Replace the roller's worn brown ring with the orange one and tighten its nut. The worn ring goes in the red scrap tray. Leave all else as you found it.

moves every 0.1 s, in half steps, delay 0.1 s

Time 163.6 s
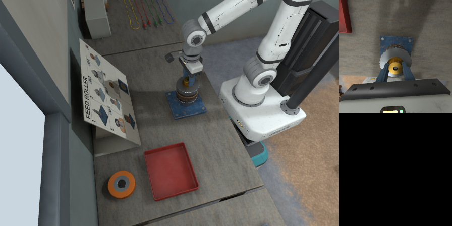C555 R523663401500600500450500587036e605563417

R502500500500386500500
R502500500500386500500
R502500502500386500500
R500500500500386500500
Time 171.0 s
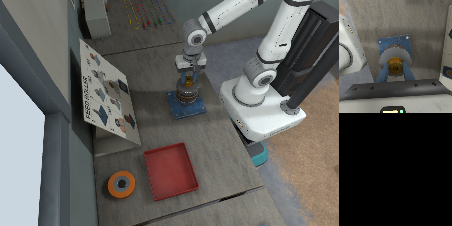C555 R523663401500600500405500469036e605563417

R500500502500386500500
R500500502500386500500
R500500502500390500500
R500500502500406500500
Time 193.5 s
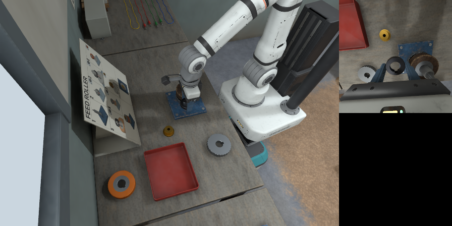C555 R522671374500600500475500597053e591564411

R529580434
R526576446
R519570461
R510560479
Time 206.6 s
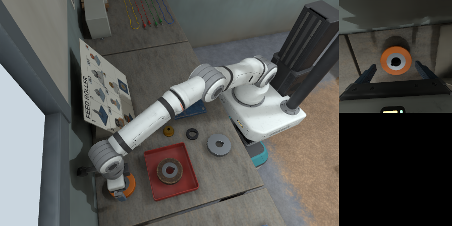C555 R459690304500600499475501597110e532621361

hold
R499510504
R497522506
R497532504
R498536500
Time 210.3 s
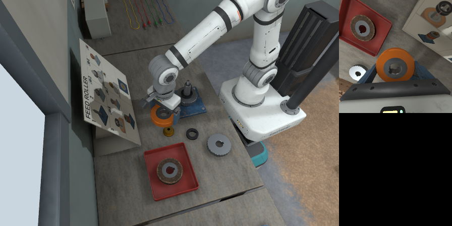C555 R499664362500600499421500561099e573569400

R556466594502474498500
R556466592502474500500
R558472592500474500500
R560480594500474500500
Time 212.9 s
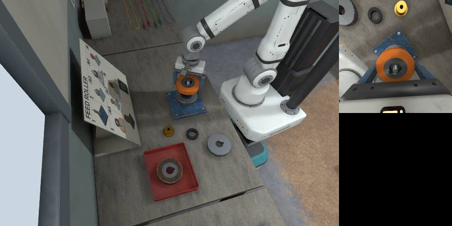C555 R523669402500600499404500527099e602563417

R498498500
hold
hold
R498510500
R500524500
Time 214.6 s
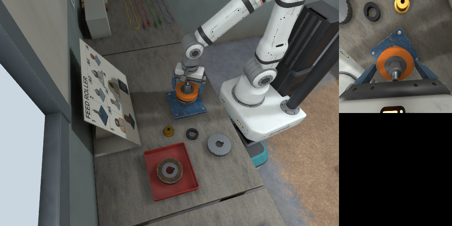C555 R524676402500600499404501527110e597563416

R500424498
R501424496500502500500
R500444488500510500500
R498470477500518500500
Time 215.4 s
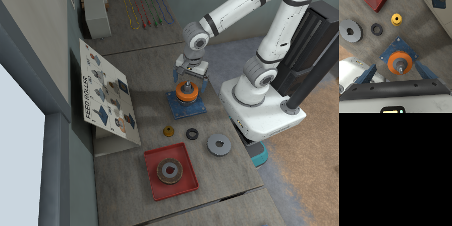C555 R524661391500600500413500549110e604563417

R501548405500552502500
R505554407498554500500
R511566417498554500500
R514574423498554500500
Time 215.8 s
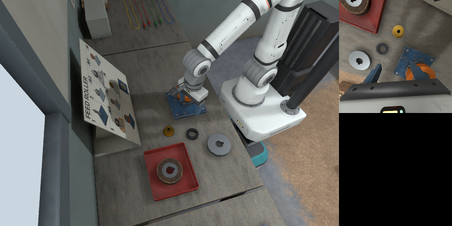C555 R524672371500600500438500578076e593564411

R518574436498550502500
R517570452498544502500
R513556472498532500500
R506538487498522500500
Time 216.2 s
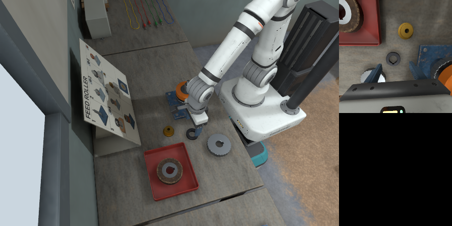C555 R528688359500600500468500595076e583566402

R505520497
R502508500500504500500
R500500500
hold
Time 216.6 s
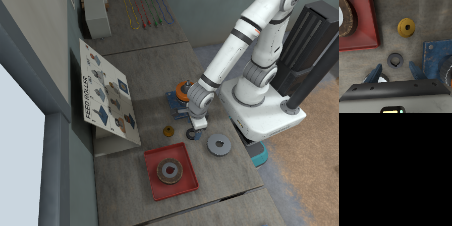C555 R529692358500600500475500597076e580567399

R500500500
R500510500
R500522498
R500528498
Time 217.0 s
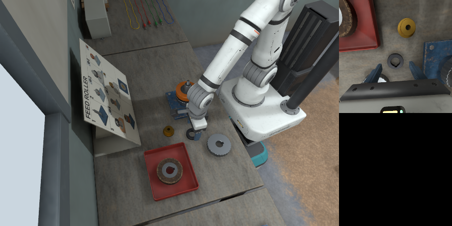C555 R528693358500600500475500597076e580568398

R500528498
R500526500
R500522500
R502512500
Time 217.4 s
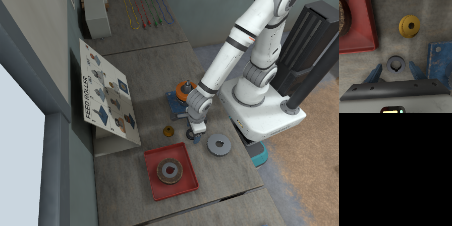C555 R528699358500600500475500597076e576569395

R502504500
hold
R500500500500500500464
hold
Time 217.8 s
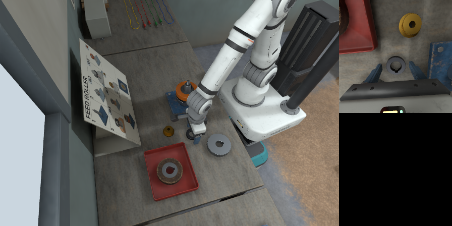C555 R529700358500600500475500597076e575570395

hold
hold
hold
hold
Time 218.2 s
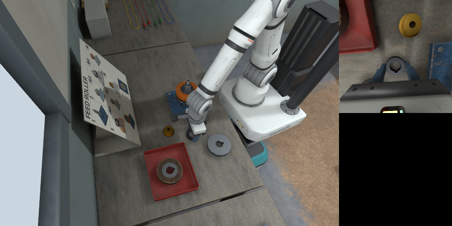C555 R529700358500600500475500597053e575570394

hold
hold
R500482502
R498464502
R497446508
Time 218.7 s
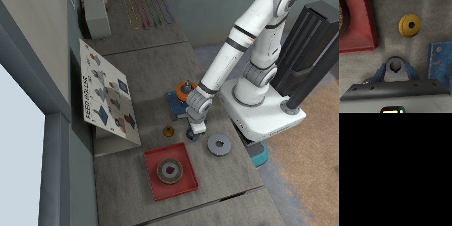C555 R529698358500600500475500597053e576569395

R493434517
R487424538
R479420557
R475420569
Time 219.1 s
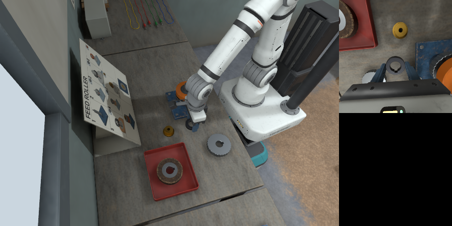C555 R526683364500600500475500597053e584566403

R474420573
R474424576
R475428581
R488436587
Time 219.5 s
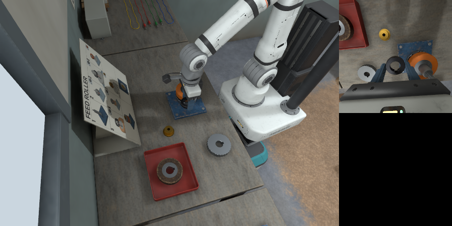C555 R521667379500600499475501597053e594563412

R503446592
R515466584
R520488567
R517516542
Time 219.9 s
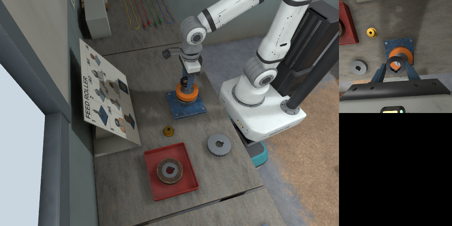C555 R522657397500600499475501597053e604563417

R510534522
R504536509
R500528502
R500514500
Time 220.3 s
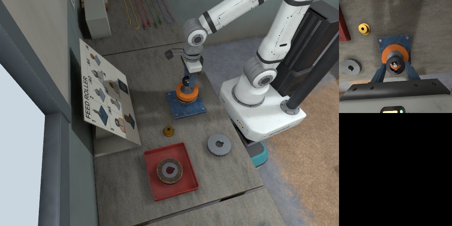C555 R524664402500600500475500597053e606563418

hold
hold
hold
R498502500
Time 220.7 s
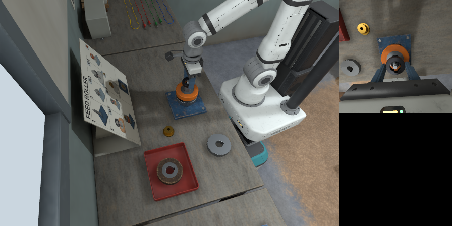C555 R524665402500600500475500597053e605563417

R498504500
R500508500
R500510500
R500510500
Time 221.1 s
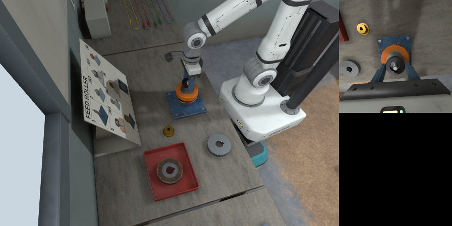C555 R524666401500600500475500597053e604563417

R500510500
R500510502
R500510502
R500512502
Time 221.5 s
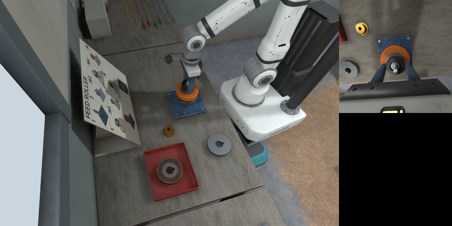C555 R524668401500600500475500597053e602563417

R500512502
R500510502
R500510502
R500510502
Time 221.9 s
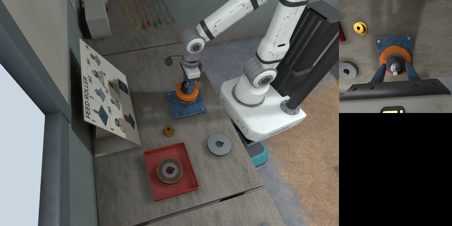C555 R524671401500600500475500597053e601563417

R500510502
R500510502
R500510502
R500506502
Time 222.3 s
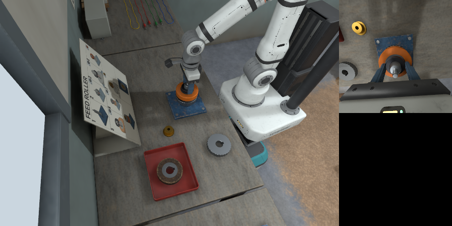C555 R524673401500600500475500597053e599563416

R500502502
hold
hold
R500498500
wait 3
R500500500500500500523
hold
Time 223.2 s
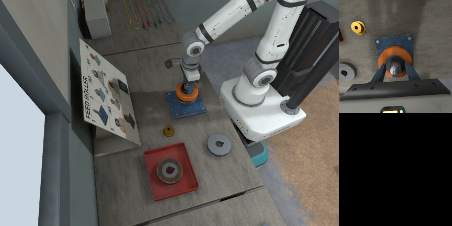C555 R524674401500600500475500597053e599563416

hold
hold
hold
hold
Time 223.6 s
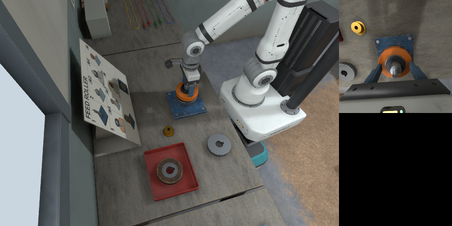C555 R524674401500600500475500597076e599563416

R500498500
R500486500
R500472500
R502454500
R502440500
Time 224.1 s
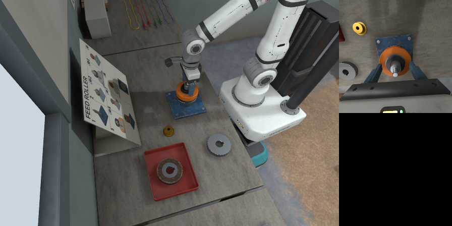C555 R524671401500600500475500597076e601563417

R505440497
R512450492
R526472478
R541492465500500500534
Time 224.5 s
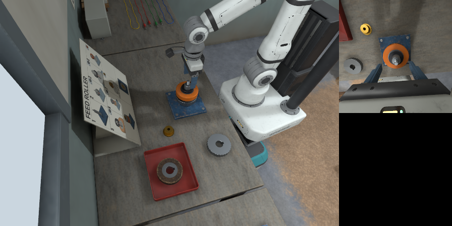C555 R525659401500600500475500597076e608563418

R554514451
R560526438
R557534425
R548540417498500500500
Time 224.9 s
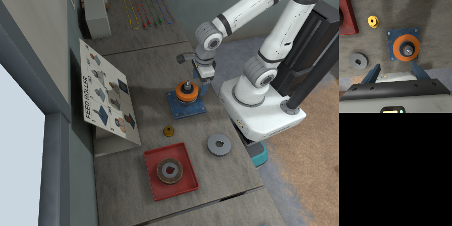C555 R536661391499600500475500597090e614563421

R538544414
R535546411
R531552412
R528556416
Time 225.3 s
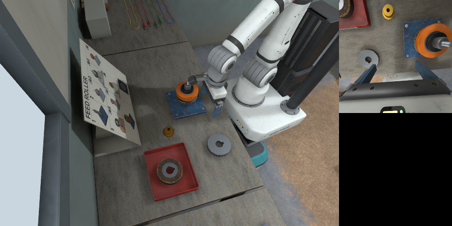C555 R544670373499600500475500597110e608563420

R530558416
R532556414
R531552422
R524546435
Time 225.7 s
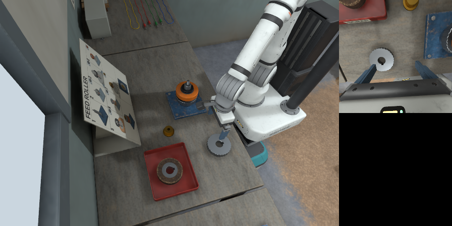C555 R551681355499600500475499597110e597563409

R517540454
R509532473
R502518488
R501506496
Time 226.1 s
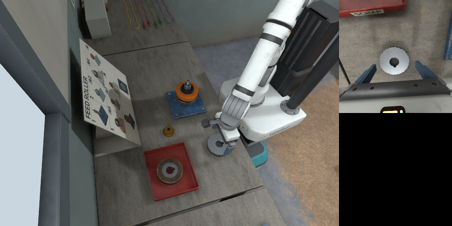C555 R555690345499600500475500597110e592565399

hold
hold
R500510500
R500522502
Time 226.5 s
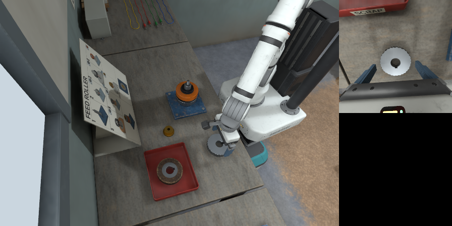C555 R555691344500600499475500597110e591566398

R502530502
R502532500
R500528498
R500522498
